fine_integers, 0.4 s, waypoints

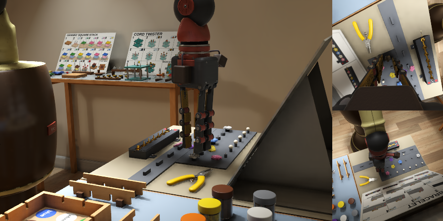R 620 -254 50, -1 0 -100, -76 65 0, 31. Camera 636 -1063 287, -9 97 -21, 100 9 -2
61952,-25404,4993,13207,-28444,-22,3075

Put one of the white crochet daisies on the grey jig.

61864,-25405,3151,13080,-28498,-41,3025
